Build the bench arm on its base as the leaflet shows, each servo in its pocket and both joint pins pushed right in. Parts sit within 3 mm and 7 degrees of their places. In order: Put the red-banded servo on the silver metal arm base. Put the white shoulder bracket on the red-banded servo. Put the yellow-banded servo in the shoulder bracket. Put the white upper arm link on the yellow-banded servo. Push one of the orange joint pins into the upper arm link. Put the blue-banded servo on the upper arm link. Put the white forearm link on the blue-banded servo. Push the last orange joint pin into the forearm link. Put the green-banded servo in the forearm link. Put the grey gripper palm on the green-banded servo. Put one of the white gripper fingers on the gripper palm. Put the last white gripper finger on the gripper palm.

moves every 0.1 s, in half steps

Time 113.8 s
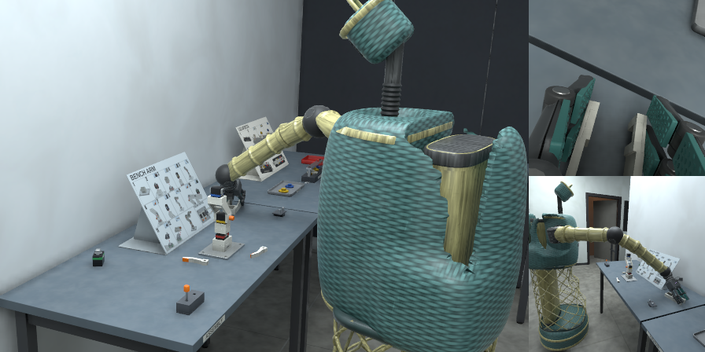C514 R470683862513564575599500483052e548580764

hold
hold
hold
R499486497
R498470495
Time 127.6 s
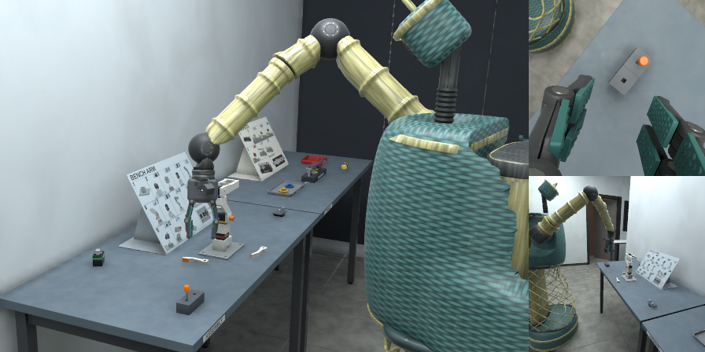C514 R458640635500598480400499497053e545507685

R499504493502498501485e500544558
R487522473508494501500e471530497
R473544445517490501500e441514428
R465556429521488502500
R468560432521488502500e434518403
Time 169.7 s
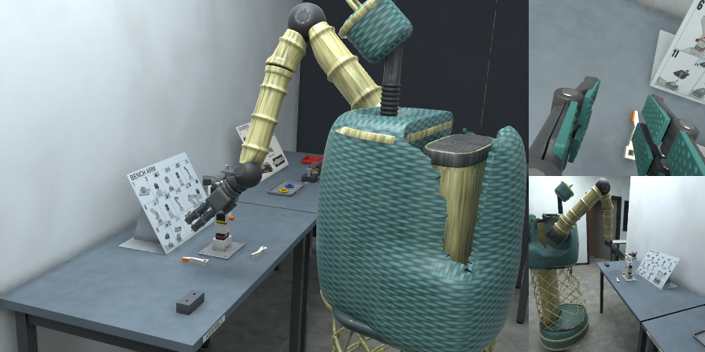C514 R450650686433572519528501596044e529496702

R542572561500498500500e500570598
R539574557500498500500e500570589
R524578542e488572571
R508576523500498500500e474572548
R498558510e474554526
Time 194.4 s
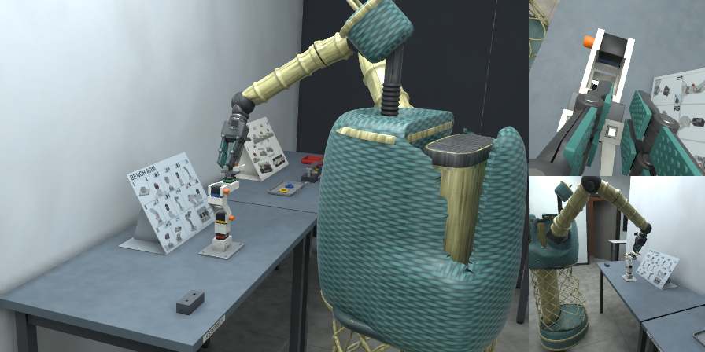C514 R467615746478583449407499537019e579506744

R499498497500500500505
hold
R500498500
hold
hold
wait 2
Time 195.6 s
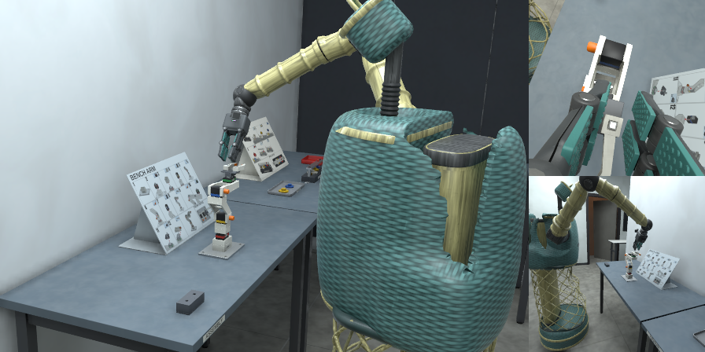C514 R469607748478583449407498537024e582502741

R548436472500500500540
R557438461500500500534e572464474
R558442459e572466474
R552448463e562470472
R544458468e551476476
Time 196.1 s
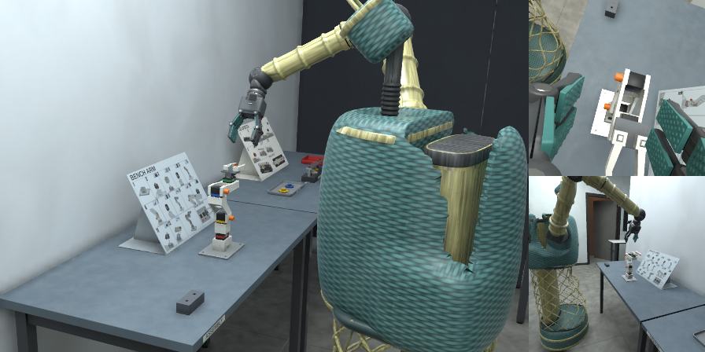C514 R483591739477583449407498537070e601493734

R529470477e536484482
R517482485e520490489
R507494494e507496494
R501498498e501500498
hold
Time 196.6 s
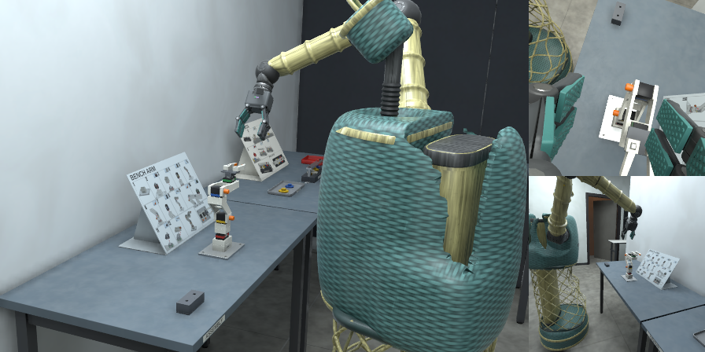C514 R488586736478583449407498537070e606490731

hold
hold
hold
hold
hold
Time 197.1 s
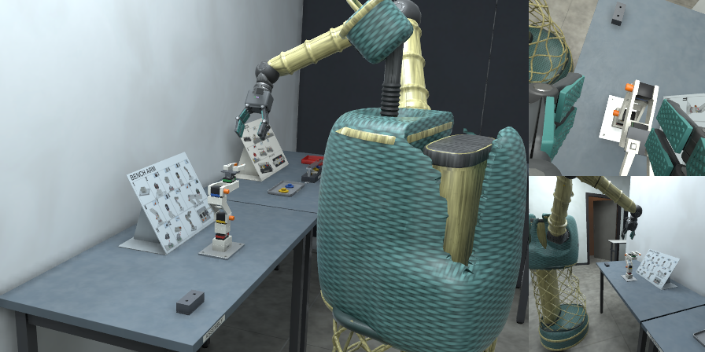C514 R488586736478583449407498537070e606490731

hold
hold
hold
hold
hold
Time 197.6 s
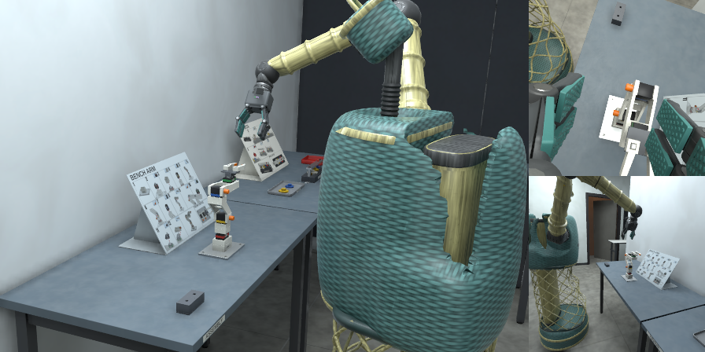C514 R488586736478583449407498537070e606490731

done
